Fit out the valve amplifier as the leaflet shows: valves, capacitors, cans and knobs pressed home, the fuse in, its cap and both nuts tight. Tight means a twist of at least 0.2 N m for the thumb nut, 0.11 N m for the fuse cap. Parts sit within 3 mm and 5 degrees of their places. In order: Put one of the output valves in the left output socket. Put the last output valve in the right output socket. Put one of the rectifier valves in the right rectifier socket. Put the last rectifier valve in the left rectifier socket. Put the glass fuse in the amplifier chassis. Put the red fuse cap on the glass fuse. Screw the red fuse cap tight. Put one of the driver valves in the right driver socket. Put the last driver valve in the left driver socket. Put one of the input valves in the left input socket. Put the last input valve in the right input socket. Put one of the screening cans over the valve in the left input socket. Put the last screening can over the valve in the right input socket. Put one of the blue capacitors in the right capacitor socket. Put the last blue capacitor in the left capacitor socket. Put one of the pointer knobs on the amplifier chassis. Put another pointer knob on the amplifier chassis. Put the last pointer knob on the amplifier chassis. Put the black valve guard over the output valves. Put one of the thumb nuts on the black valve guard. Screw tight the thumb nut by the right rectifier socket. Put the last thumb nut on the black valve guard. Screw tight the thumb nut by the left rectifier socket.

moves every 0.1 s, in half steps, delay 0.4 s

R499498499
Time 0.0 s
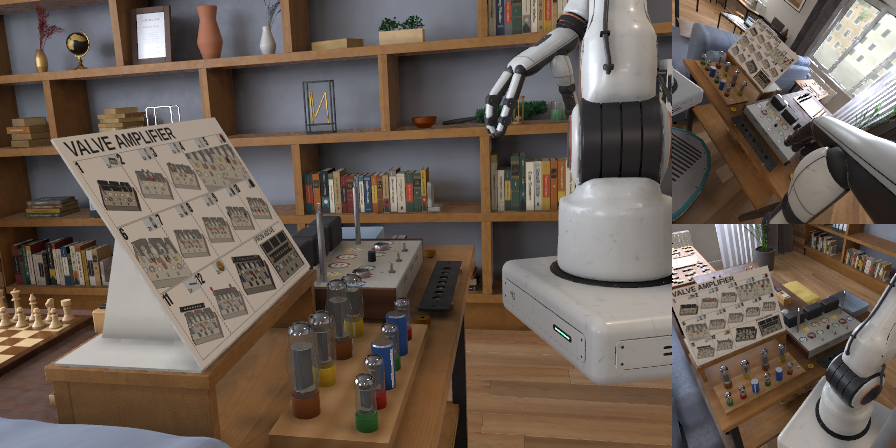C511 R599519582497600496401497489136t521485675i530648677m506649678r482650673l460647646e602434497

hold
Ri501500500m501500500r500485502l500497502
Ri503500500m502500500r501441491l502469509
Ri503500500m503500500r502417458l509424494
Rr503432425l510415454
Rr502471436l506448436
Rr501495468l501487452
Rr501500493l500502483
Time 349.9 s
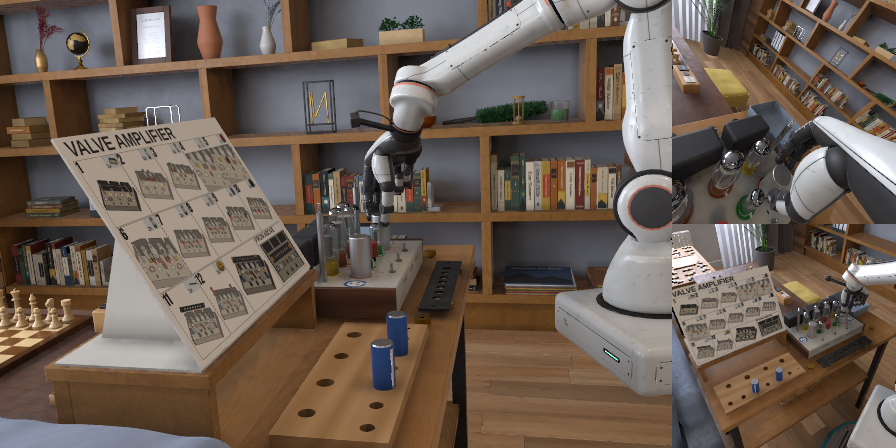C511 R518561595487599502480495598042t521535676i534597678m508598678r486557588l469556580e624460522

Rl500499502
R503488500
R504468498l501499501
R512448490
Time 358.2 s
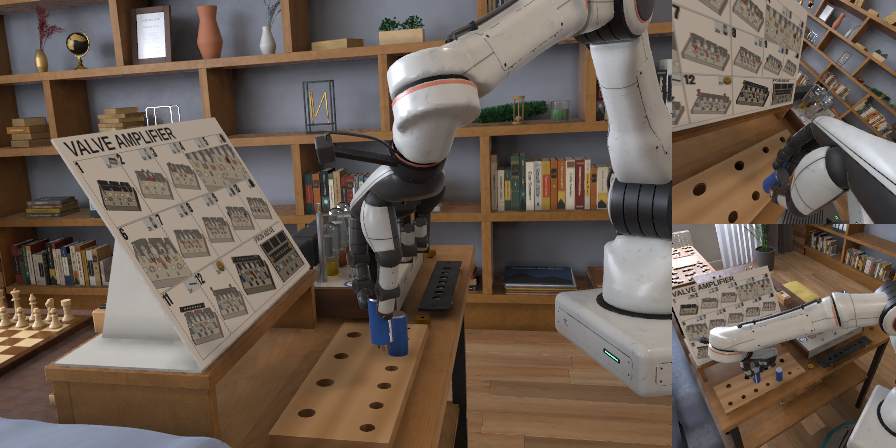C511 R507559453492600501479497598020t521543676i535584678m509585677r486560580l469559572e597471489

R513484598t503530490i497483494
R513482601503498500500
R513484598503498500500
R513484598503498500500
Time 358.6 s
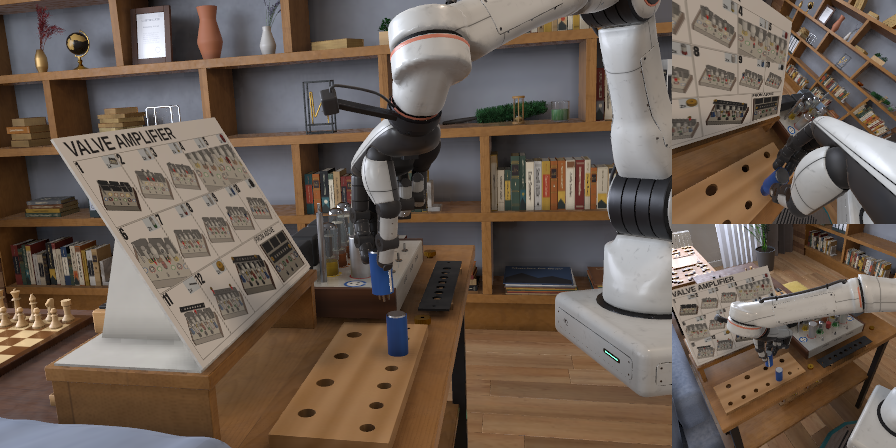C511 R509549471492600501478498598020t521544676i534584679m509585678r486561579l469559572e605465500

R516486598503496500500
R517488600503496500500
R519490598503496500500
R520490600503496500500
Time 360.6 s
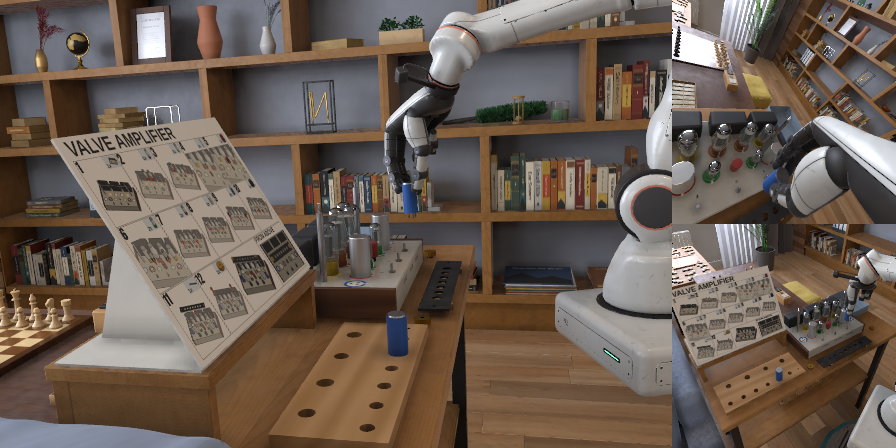C511 R532542576493600498453499588019t521544676i535584679m509585678r486561579l469559572e650462511

R457532580504480501500
R455542559504484501500
R459554527
R471554508
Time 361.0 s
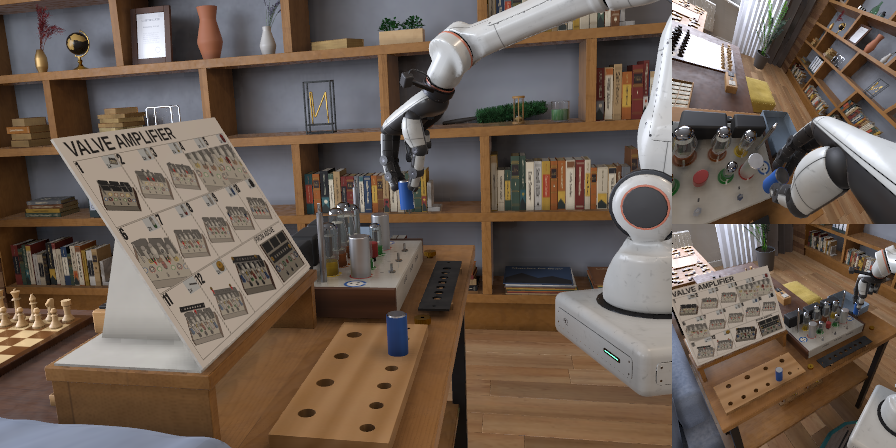C511 R531545597493600497443499582019t521544676i535584679m509585678r486561579l469559572e640460511

R486546501
R496528499
R499512499
Rt504527491i496484494m499489495
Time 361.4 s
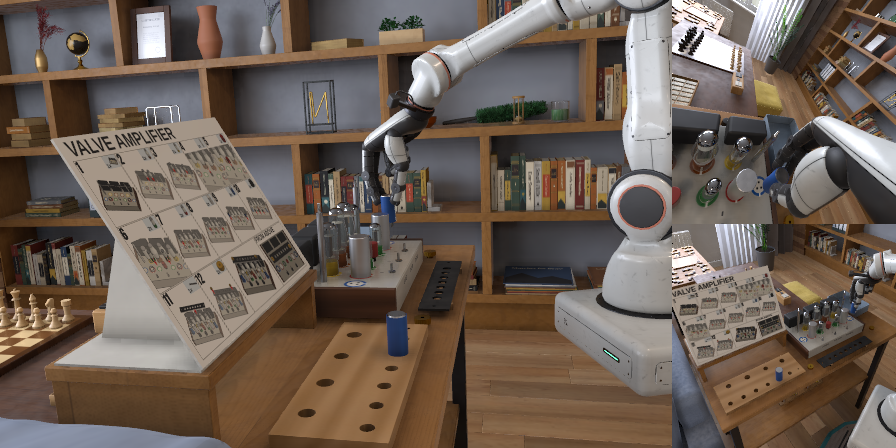C511 R522555607494600497436498577019t521544676i535584679m509585678r486561579l469559572e626460522

Rt503521494i497487496m499492497
hold
Ri497487495
hold
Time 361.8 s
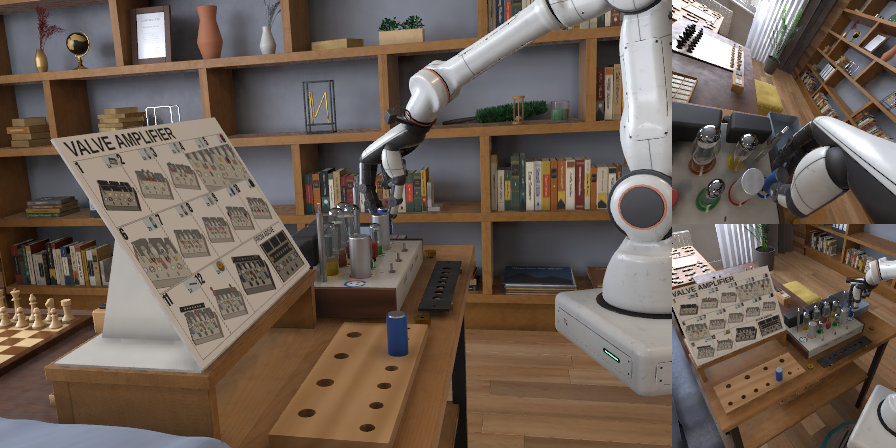C511 R520560607493600498436497577019t521544676i535584679m509585678r486561579l469559572e624460524

R500500497
hold
R500498497
hold
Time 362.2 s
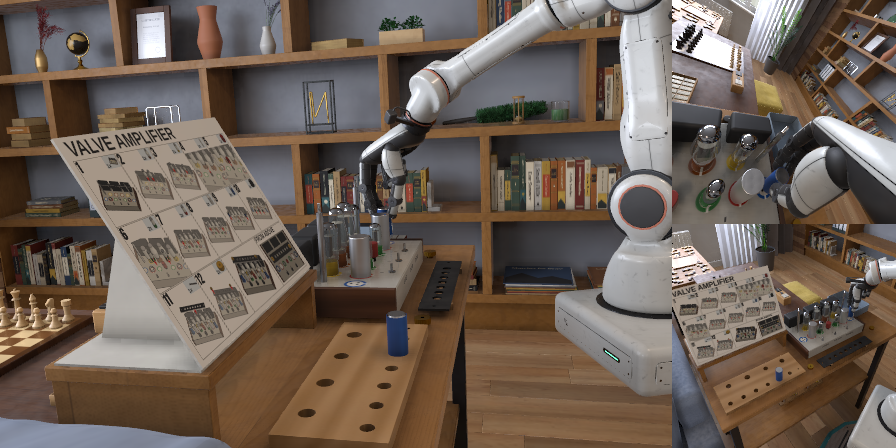C511 R520560607493600498436497577020t521544677i534584679m508585678r486561579l469559572e624460524

hold
R503502500497496503500
R504504501495494506500
R503506503t503523493i497486495m500491496
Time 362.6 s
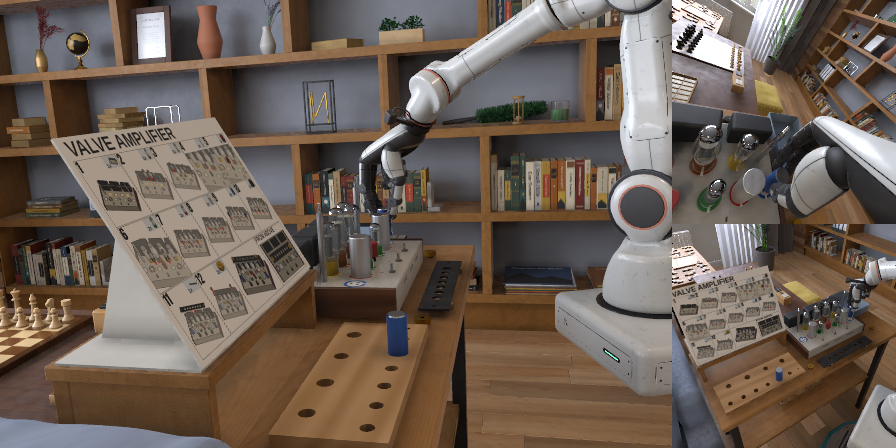C511 R520560607493600498436497577020t521544676i534584678m508585678r486561579l469559572e624460524

R503506500t503526492i497484494m500490495
R501506499t503524493i497485495m500490496
R500504500t503521494i497486496m500492497
R500506500
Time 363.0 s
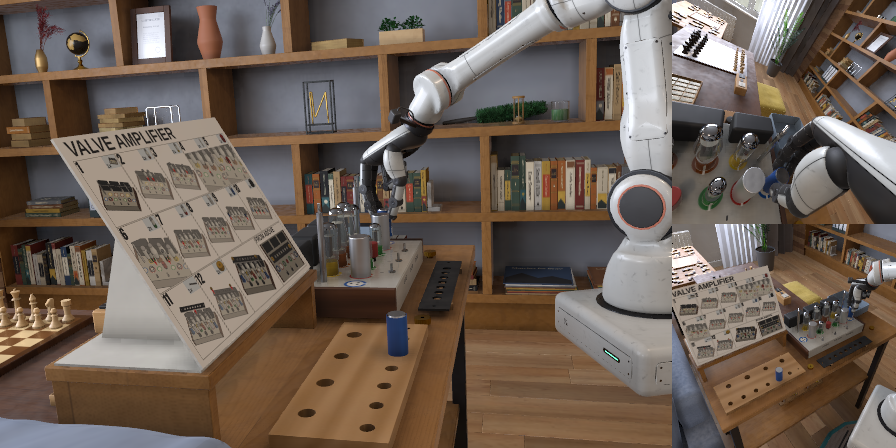C511 R520561607490599496434497575020t521544676i534584678m508585678r486561579l469559572e624460524

R503506500i497486495
R504508498t503524492i497485494m500490495
R503508500t504527491i497483494m500489495
R501510499t504530490i497482493m500488494
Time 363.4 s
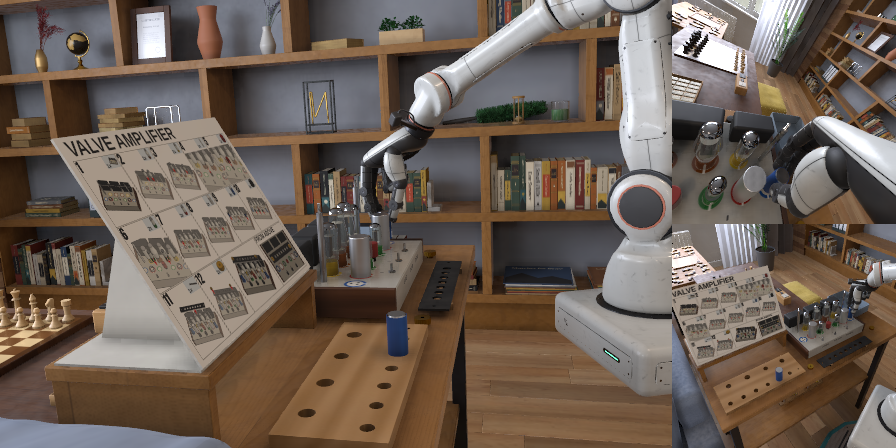C511 R520562607490599496434497575020t521544677i534584679m508585678r486561579l469559572e624460524

R501512499
hold
hold
hold
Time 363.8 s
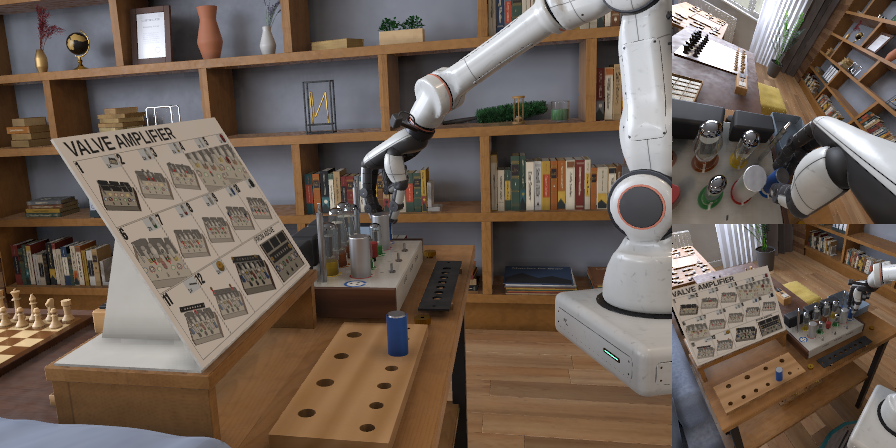C511 R520563607490599496434497575019t520544676i534584679m509585677r486561579l469559572e623460524

R501510499
R501512499
R501516499
R501518499
R501520499
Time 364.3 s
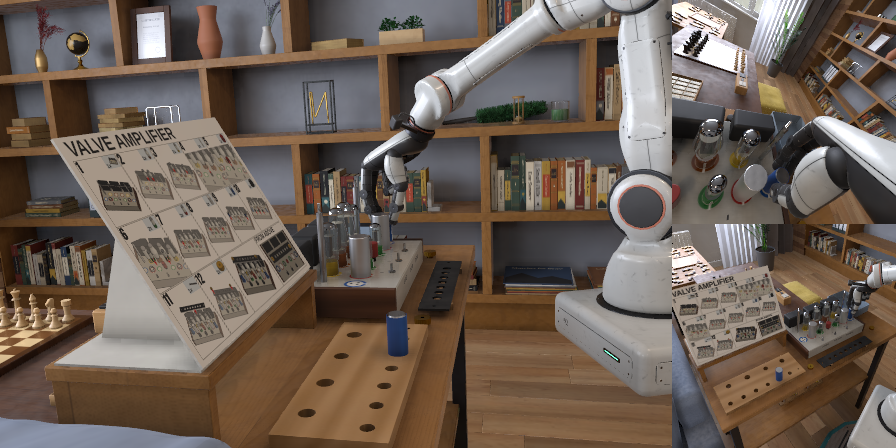C511 R520564607490599496434497575019t520544676i535583678m509585677r486561579l469559572e623460525

R501520499
R501518499
R503522500
Ri496485495m499488495
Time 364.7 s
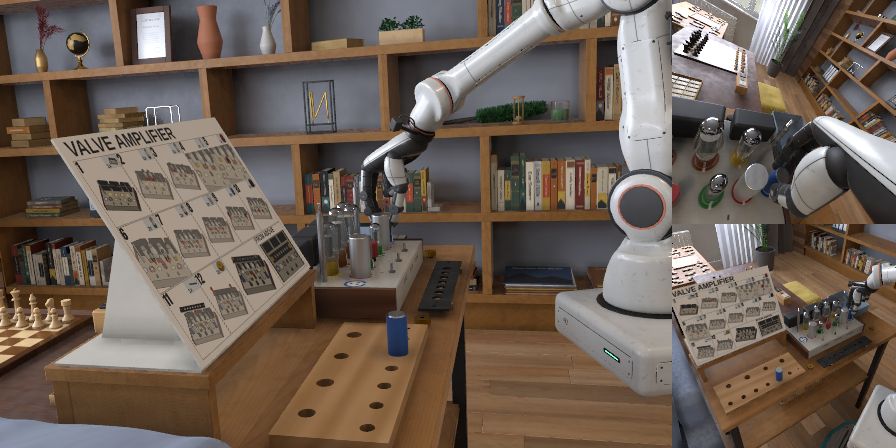C511 R520565607490599496434497575019t520544676i535583678m509585677r486561579l469559572e623460525

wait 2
R503516500
R503510500
R503504500
R503500500
R503496500
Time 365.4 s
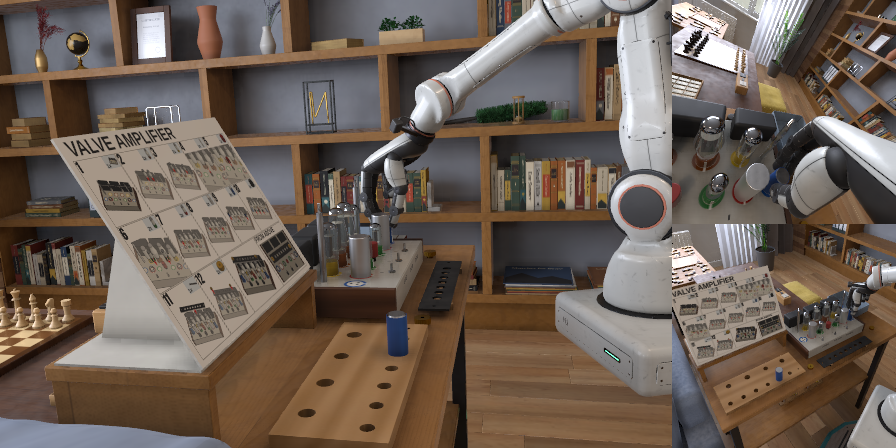C511 R520565607489599496434496575019t520543676i534583678m508584677r486561579l469559572e623460525

R503494500
R501494501
R501494501
hold
hold
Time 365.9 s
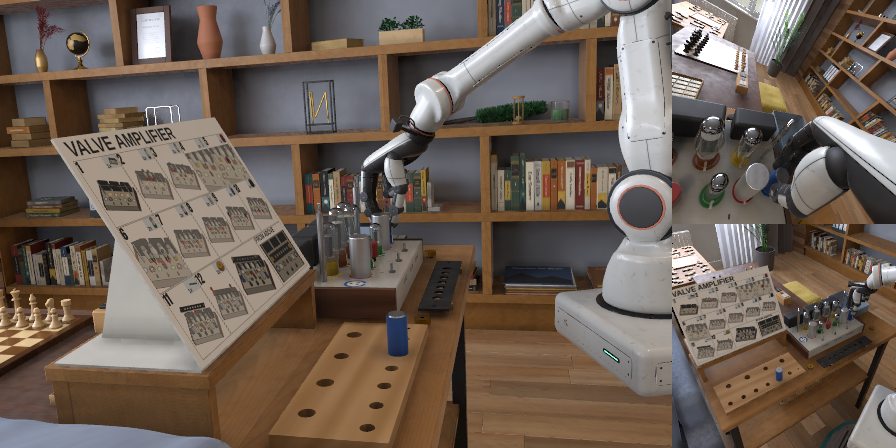C511 R520565607490599496434497575019t520544676i534584679m508585677r486561579l469559572e623460525

Rt502515496i498492497m500493497
R503496500t500499500i500499500m500499500
Ri500501500m500501500
Rt500499500i500502500m500502500
Rt500499500i500502500m500502500
R500500500t500498500i500502500m500503500
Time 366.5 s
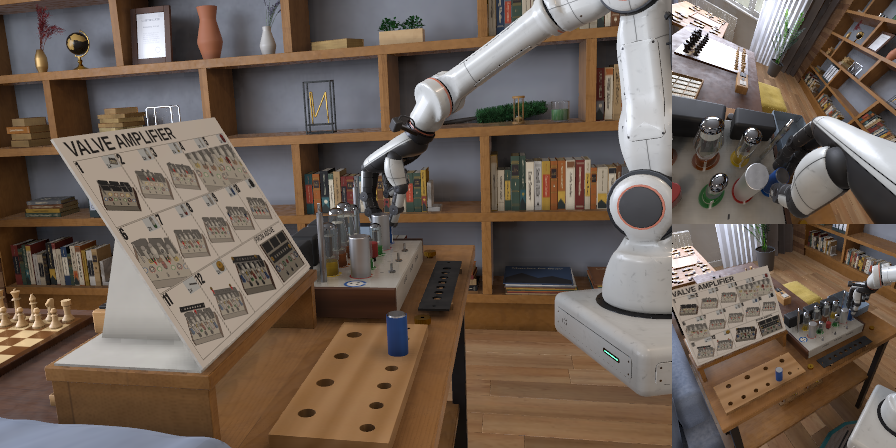C511 R520565607490599495434497575020t520544676i534584679m508585677r486561579l469559572e623460525

Rt501494500i500510500m500506500r500498505l501498504
Rt501496500i499508499m500506500l500498504
Rt501499500i499505499r500496506l501497508
Rt501502500r500498507l500499505
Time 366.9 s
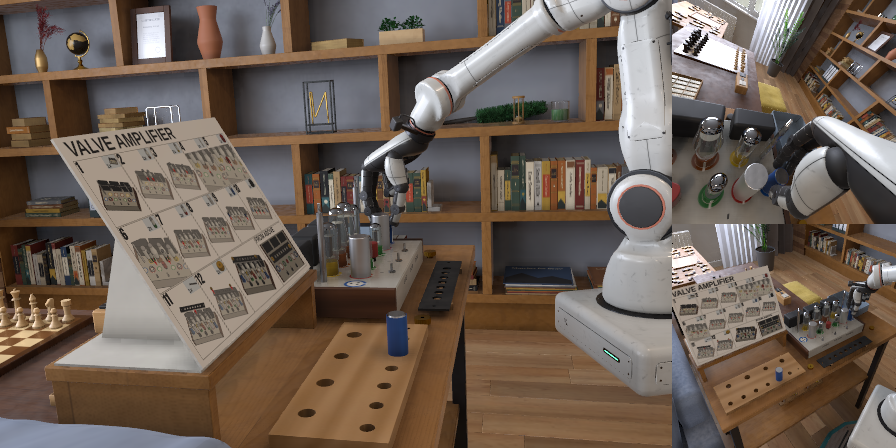C511 R521565607490599496434497575025t520541677i535587679m508587678r486561579l469559572e623460525

R501488499i500499500r500499506l500500504
R501468499r500501505l500500502
R508448491500504500500t500501500r500500503l501500502
R522432479500508500500r500500503l501500502
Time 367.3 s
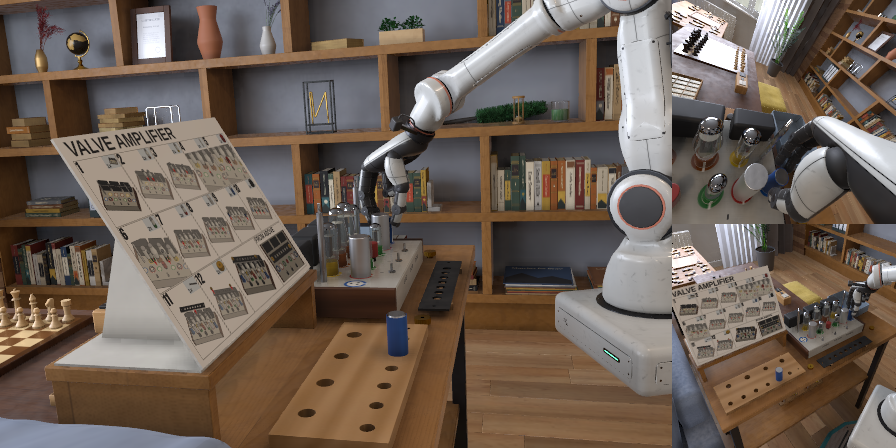C511 R521565607490599496434497575037t521536677i534595678m508594678r486558585l469557577e623460525

R535434462500516500500t500499500i500501500m500501500l500500502
R548450441499524499500t500499500l500499502
R549466425499526499500
R539476416499526499500i500501500
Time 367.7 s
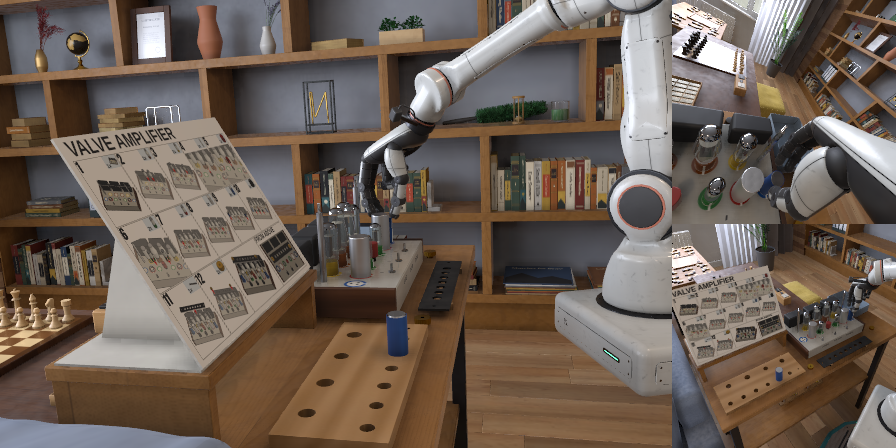C511 R521560607490599496435497576035t521538677i534594678m508594678r486557592l469556582e626460523

R520486410499522499500
R501496406497516497500
R487502404496512499500
R481506405496510499500
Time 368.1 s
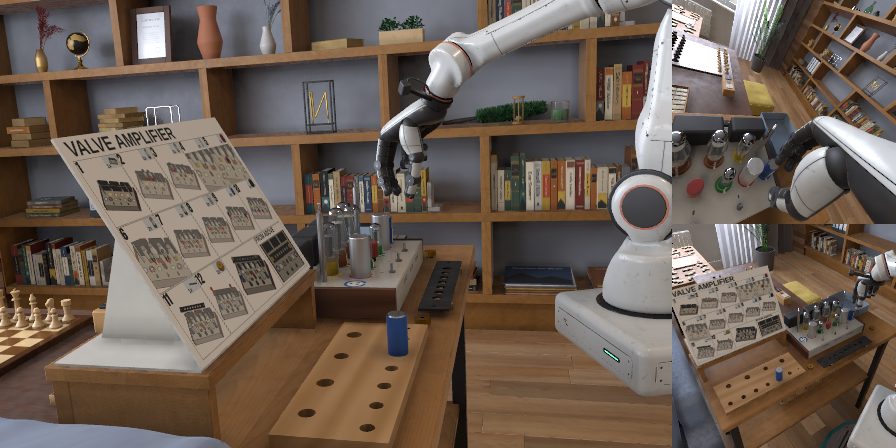C511 R530547595488599498448496586036t521538677i534595678m508595678r486557594l469556584e640461511

R480506403496508499500
R480506403496508499500
R479506405496510499500
R479508405496510502500
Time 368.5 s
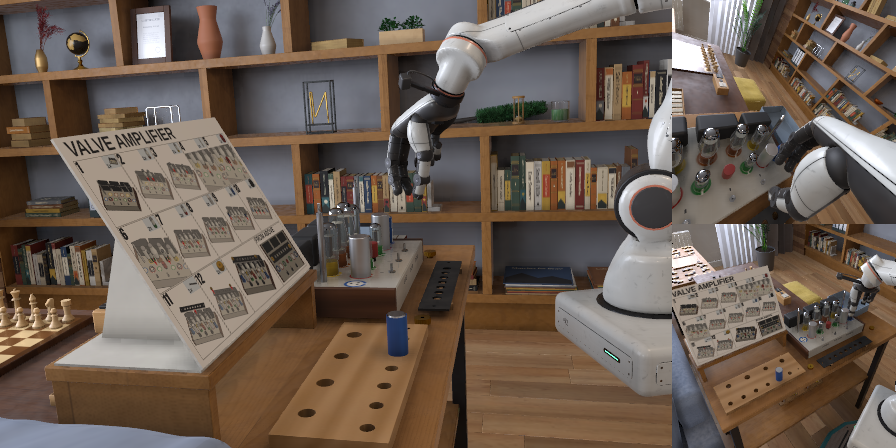C511 R532545578487599499460495592036t521538677i534596678m508595678r486557594l470555585e652463510

R479508405496508502500
R480508406496508499500
R479508405496508499500
R479508405494508500500
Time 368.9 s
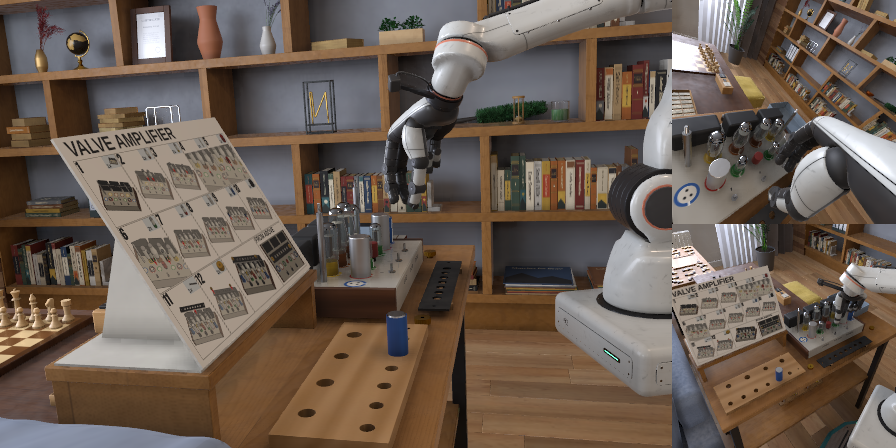C511 R527546555486599500469495595036t521538677i534596678m508595678r486557594l470555585e652463518

R477508406496510502500
R479508405497510500500
R479508405496508499500
R480510406494508500500
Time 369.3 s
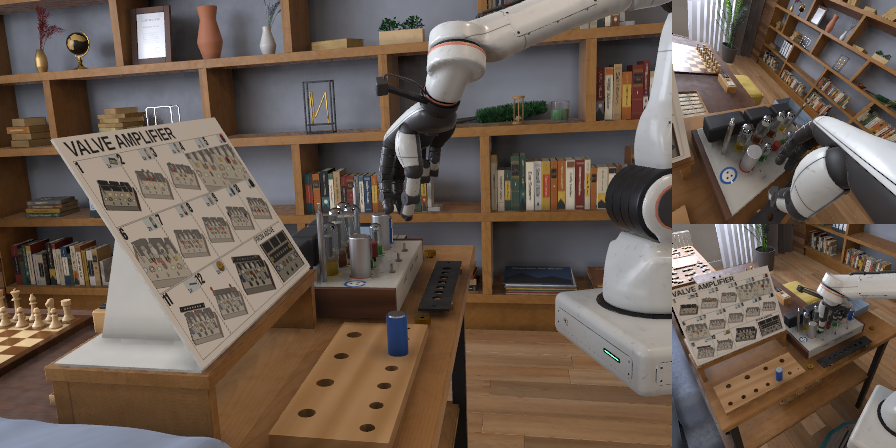C511 R523547535484599501476495597036t521538677i534596678m508595678r486557594l470555585e644461522

R484518407496508502500
R489526409497506500500
R492536411497504500500
R493546418
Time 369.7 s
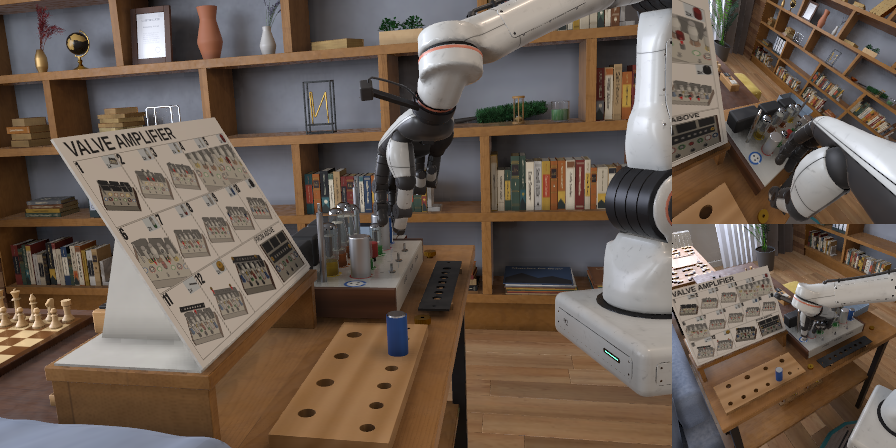C511 R518548514483599502484495599036t521538677i534596678m508595678r486557594l470555585e631459520

R498550428497500500500
R503550435
R503542449496500499500
R503532464
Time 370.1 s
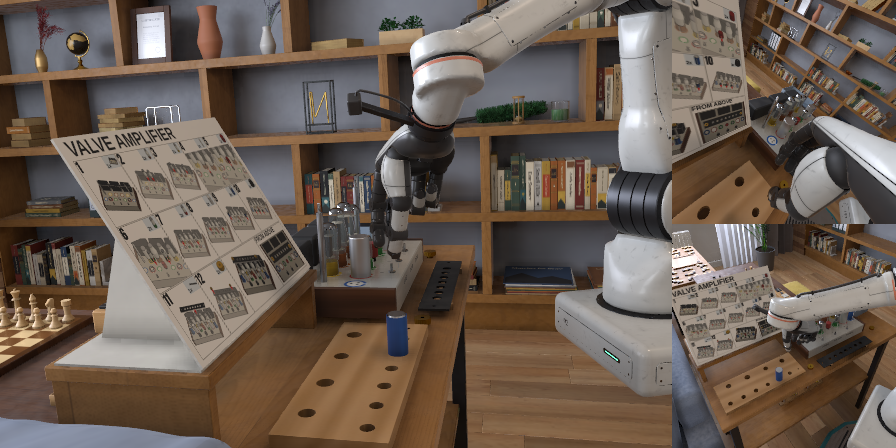C511 R515552496482598503490495599036t521538677i534596678m508595678r486557594l470555585e618460512

R500518479
hold
hold
hold
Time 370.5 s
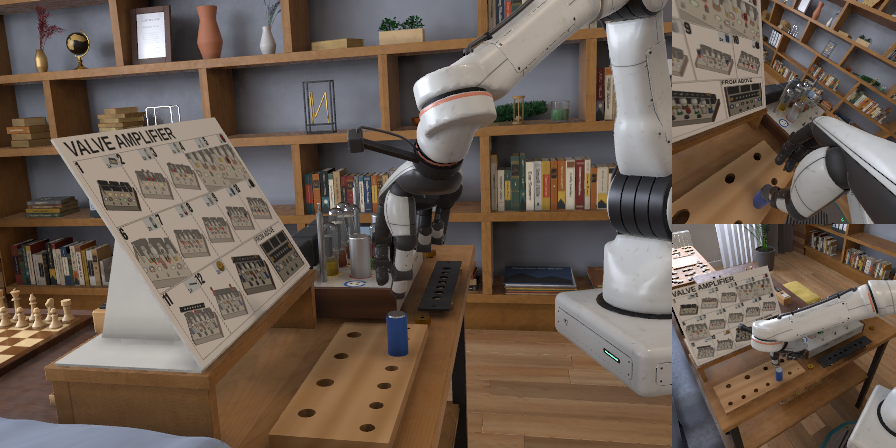C511 R515563481482598503491495599036t521538677i534596678m508595678r486557594l470555585e610463504

R501500501
R501500501
R501502501
R501508501
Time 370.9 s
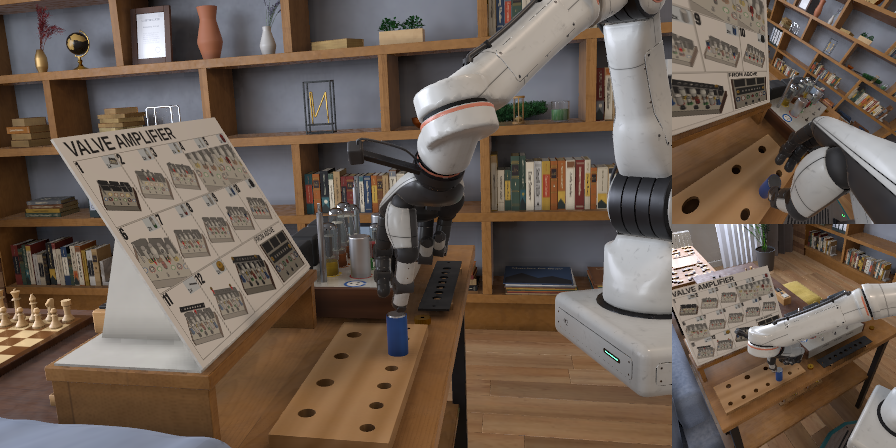C511 R515566477483598502491497600036t521538677i534596678m508595678r486557594l470555585e608464503

R500516503
R500522503
R503526503
R501528501
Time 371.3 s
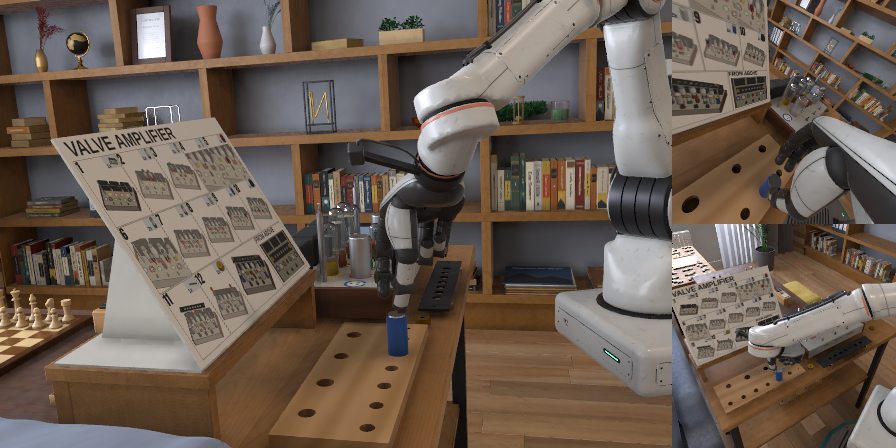C511 R515567477483598501491497600036t521538677i534596678m508595678r486557594l470555585e608464503

R501522501
R501514501
R501506501
hold
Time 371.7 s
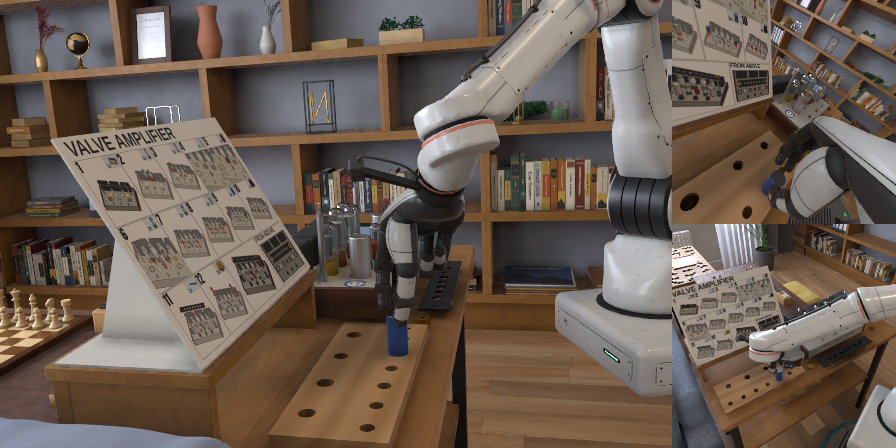C511 R515572477483599501491497600036t521538677i534596678m508595678r486557594l470555585e607464501

hold
hold
hold
R502498504
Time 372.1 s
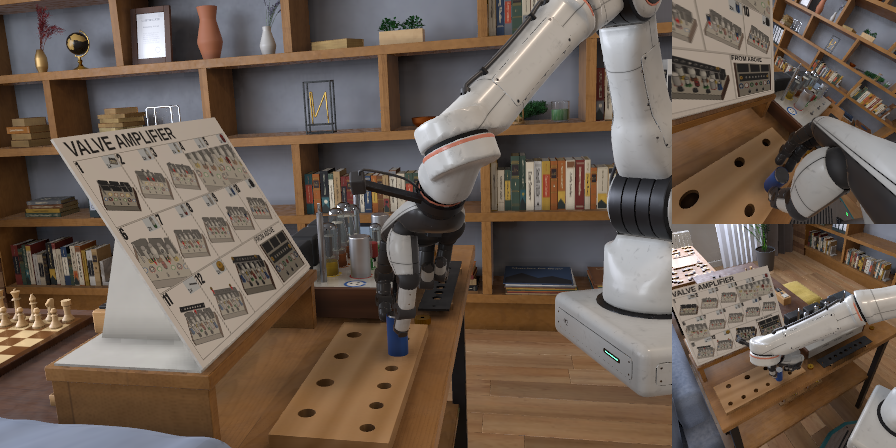C511 R515575477483598501491497600036t521538677i534596678m508595678r486557594l470555585e606465500

hold
R502498504
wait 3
Rt500506500i500495500m500495500
hold
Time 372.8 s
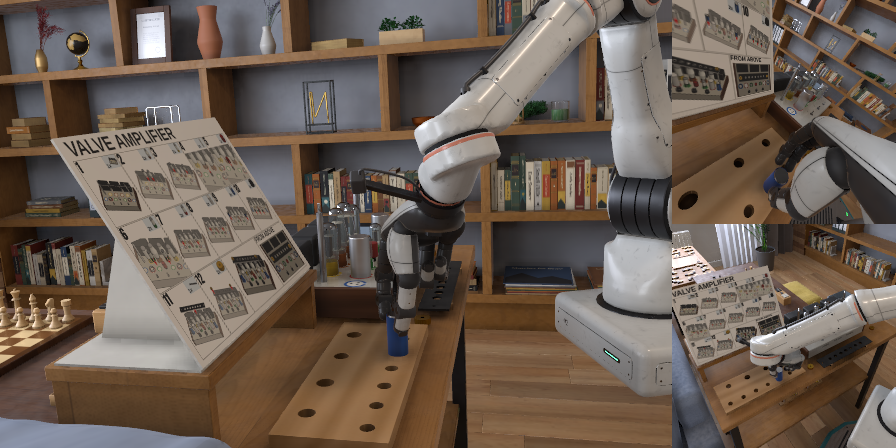C511 R515575477483598501491497600036t521538677i534596678m508595678r486557594l470555585e606465501

Rt500506500i500494500m500495500
Rt500505500i500494500m500495500
Rt500500499i500494500m500495500
Ri500500499m500495500
Rt501509498i499497499m500498499r500500499
Rt502522495i498492498m500495497r500500496l501501497
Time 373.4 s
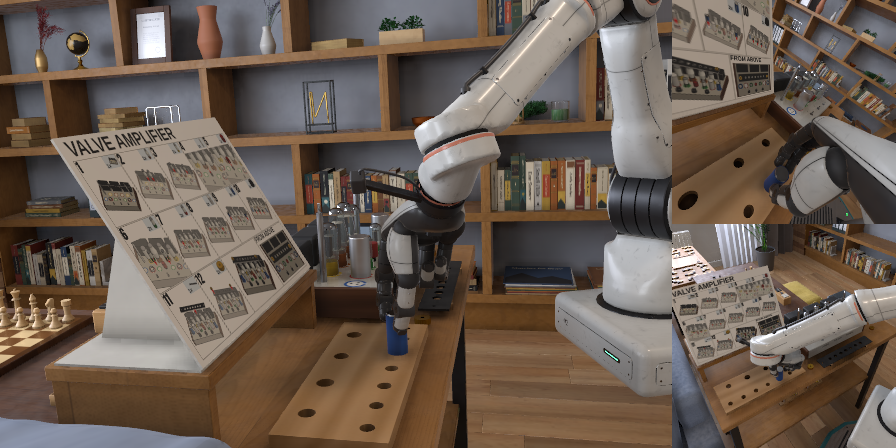C511 R515575477483598501491497600026t521543677i534591678m508590678r486557594l470555585e606465501

Rt502525493i498489497m500492495l501501496
Rt502521493i498488496r500500496
Rt502521494i498487496m500489496r500500496l501501496
Rt502522493i498487496r500500496
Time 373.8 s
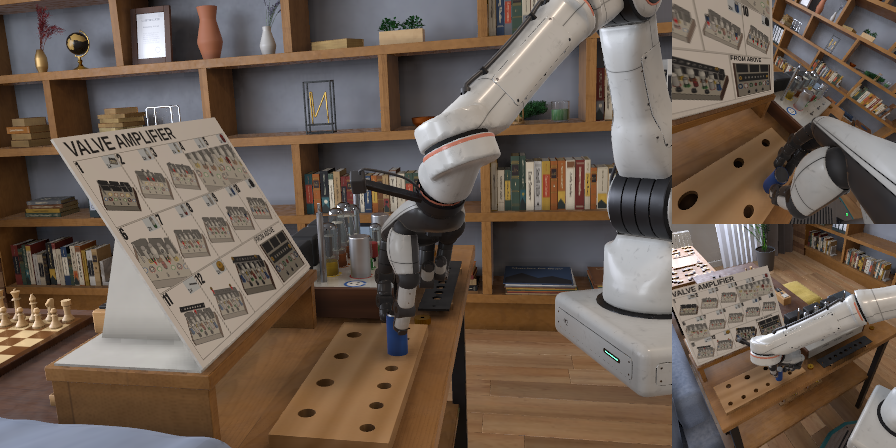C511 R515575477483598501491497600023t521543676i534588678m508586679r486557594l470555585e606465501

R501494501t502523493i498487496r500501496l500501497
R500488503r499501496l500501497
R500484503m499489495r499501496l500501497
R502476504500504500500r500501496l500501497
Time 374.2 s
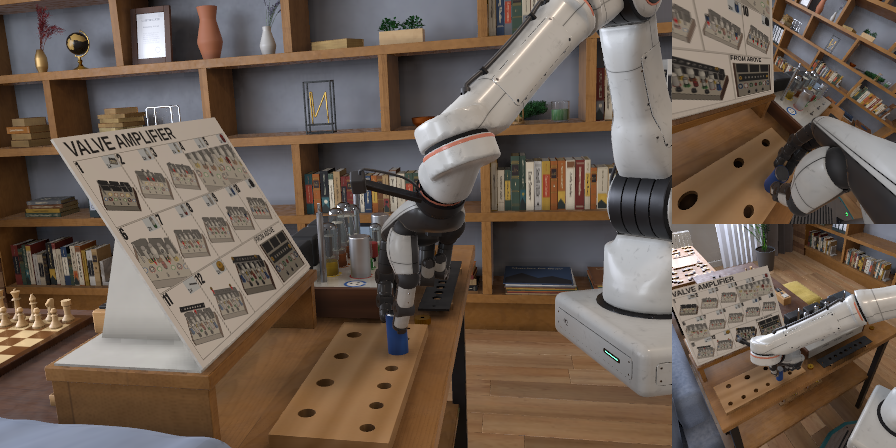C511 R515575477483598501491497600020t521546676i534588678m509587678r486557588l470557580e606465501

R503464506500512500500t503524492i497486496r500501497l500501497
R503452508500522500500
R503440514500530500500t503526491i497485495m500488495r499502498
R501440520500534500500t503529490i497483494m500487494l500500499
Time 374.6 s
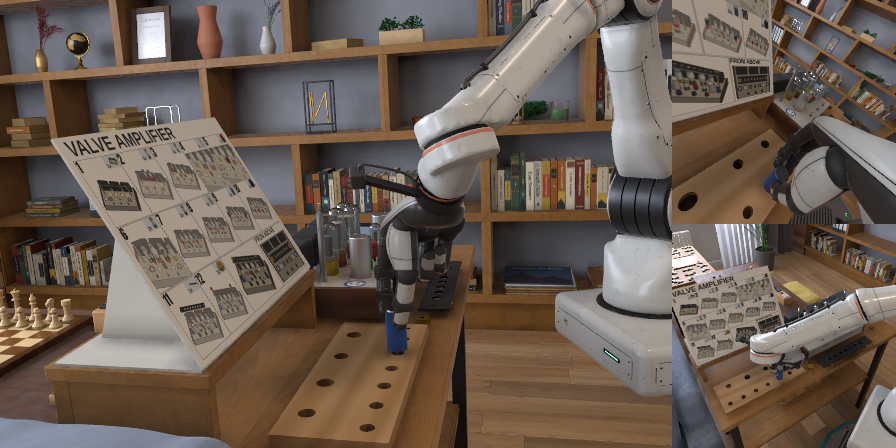C511 R515574477483599501491497600020t521546676i534588678m509587678r486558583l470558576e606464501

R499452528500536500500r499502499
R497466536500536500500
R496476540501536499500
R495486541501536499500
